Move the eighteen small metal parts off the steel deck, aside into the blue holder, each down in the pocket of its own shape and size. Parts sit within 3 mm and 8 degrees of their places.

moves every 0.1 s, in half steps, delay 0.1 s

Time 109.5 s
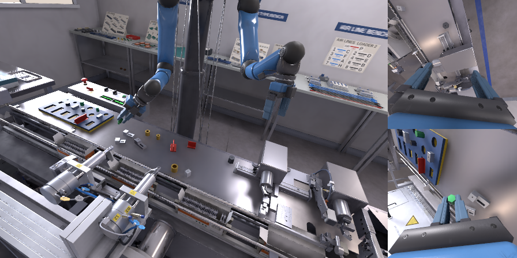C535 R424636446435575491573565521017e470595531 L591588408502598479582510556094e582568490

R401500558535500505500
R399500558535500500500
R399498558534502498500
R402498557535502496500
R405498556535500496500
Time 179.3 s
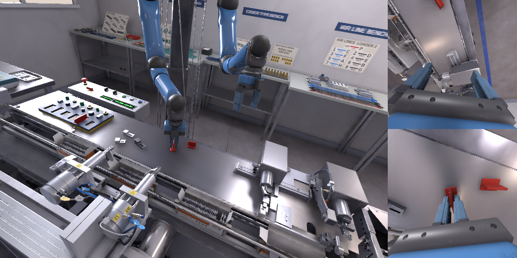C535 R495652425501600500600499506006e462581497 L564588417502598479582510556094e555569499

hold
hold
R499492502
R499478502
R500462500
R500454500
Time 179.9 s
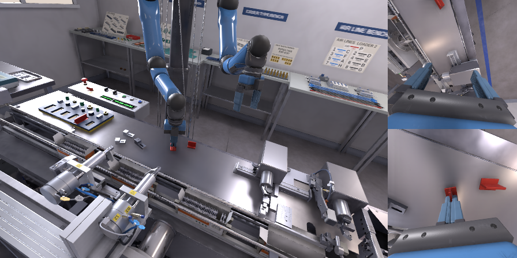C535 R495650425501600500600499506004e462581498 L564588417502598479582510556094e555569499

R498460499
R500476500
R500490500
R500496500
hold
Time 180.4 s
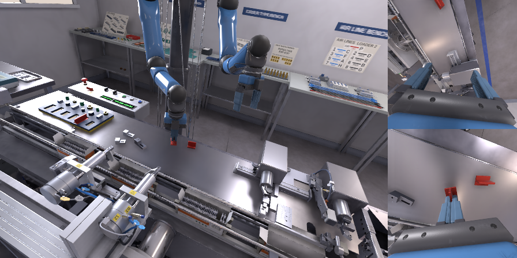C535 R495642425501600500600499506004e462581498 L564588417502598479582510556094e555568499

hold
hold
R477494507
R451488515
R428484524500502500500
R409482531
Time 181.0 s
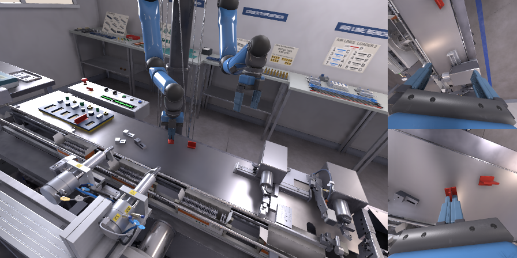C535 R490640426501600500600499506004e459583501 L564588417502598479582510556094e555569499

R400486532499504502500
R399490529501508503500
R398490531501510503500
R400492532501510503500
R402496532501508503500
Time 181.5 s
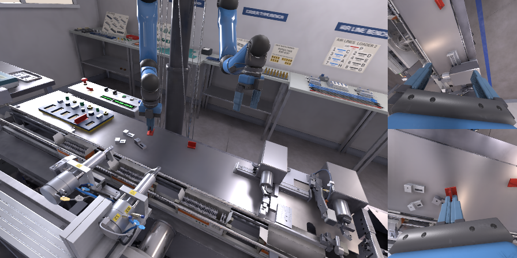C535 R463637435500600500600500501004e448590513 L564588417502598479582510556094e555568499

R402498532499508502500
R402498532498510504500
R399498533500510504500
R397498533501510503500
R398500531501510503500
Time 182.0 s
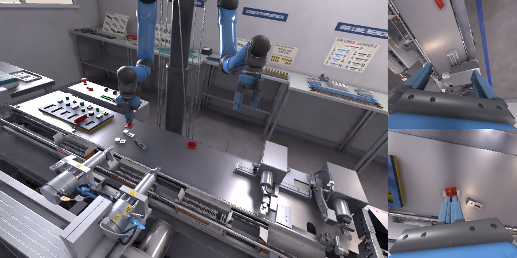C535 R436636444498600499600502492004e442593523 L564588417502598479582510556094e555568499

R398502531501510503500
R401502530501508503500
R401502530503508503500
R401502530502510505500
R399498529501510503500
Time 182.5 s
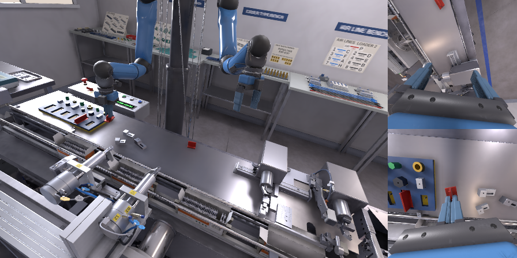C535 R408636453497600500599503484004e437593526 L564588417502598479582510556094e555569499

R398496531501510503500
R398498531501510503500
R398502531503508503500
R397500528503508503500
R397498528501510503500
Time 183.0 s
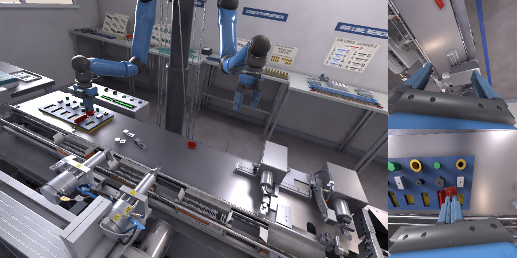C535 R381636461496600502597505475004e430592524 L564588417502598479582510556094e555569499

R400498527501510503500
R400502527504510502500
R399504529504510502500
R401504530502508501500
R400506532501508503500
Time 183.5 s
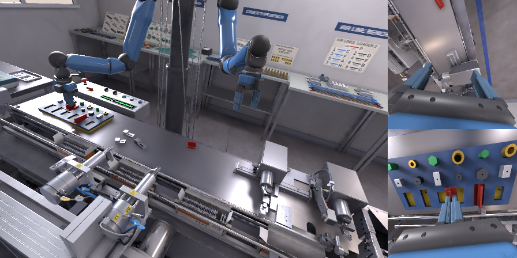C535 R353637469495600504594506466004e416588519 L564588417502598479582510556094e555569499

R398508531501508503500
R400512532502506501500
R405514531502504501500
R425518525
R450520515
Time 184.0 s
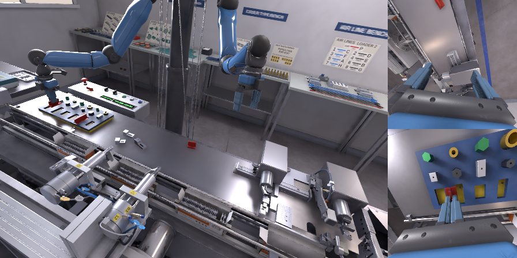C535 R326640479496600506592507460004e397578515 L564588417502598479582510556094e555569499

R476518505
R494512499
R499508497
R501506498
hold
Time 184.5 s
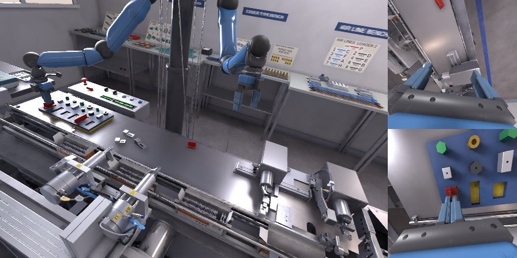C535 R319645480495600506592507460004e392574514 L564588417502598479582510556094e555569499

hold
hold
R500498500505502498500
R500496500508502497500
R500498500505502498500
